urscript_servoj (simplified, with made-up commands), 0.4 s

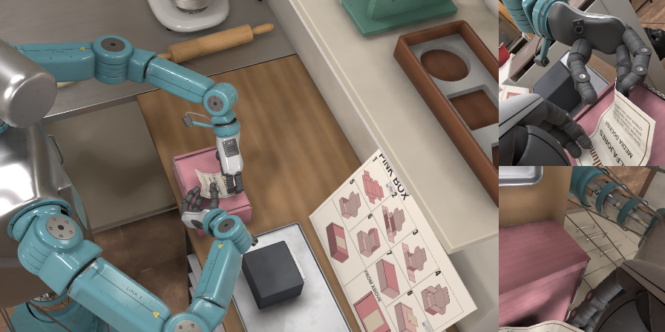R joints 60 62 -75 109 -51 51 -6, 410 -127 1020, 48 84 -24, -80 31 -51, 22, tips 13 10 125, 22 45 124, 5 49 125. L joints 81 -3 -84 52 104 -62 -51, 496 -114 1000, 0 -1 -100, 14 99 0, 38, tips 15 -20 124, 21 -73 125, 4 -73 125. Torso joints 378. Base. Camera 58 -854 2353, 31 46 -83, 87 -49 6
right: servoj([1.0512, 1.0893, -1.3145, 1.9004, -0.8871, 0.8917, -0.0962])
right: rq_move(196)
right: set_thumb([0.013, 0.010, 0.125])
right: set_index([0.022, 0.045, 0.124])
right: set_middle([0.005, 0.049, 0.125])
left: servoj([1.4198, -0.0467, -1.4578, 0.9104, 1.8072, -1.0762, -0.8959])
left: rq_move(155)
left: set_thumb([0.015, -0.020, 0.124])
left: set_index([0.021, -0.073, 0.125])
left: set_middle([0.004, -0.073, 0.125])
set_torso([0.378])
set_base([0.000, 0.000, 0.0000])

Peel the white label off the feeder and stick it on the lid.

right: servoj([1.0467, 1.0994, -1.3152, 1.9167, -0.8886, 0.8853, -0.0945])
right: rq_move(197)
right: set_thumb([0.013, 0.010, 0.124])
right: set_index([0.021, 0.044, 0.123])
right: set_middle([0.005, 0.050, 0.125])
left: servoj([1.4155, -0.0526, -1.4625, 0.8976, 1.8039, -1.0772, -0.9017])
left: rq_move(152)
left: set_thumb([0.014, -0.020, 0.125])
left: set_index([0.022, -0.073, 0.126])
left: set_middle([0.004, -0.076, 0.127])
set_base([0.000, 0.000, -0.0001])
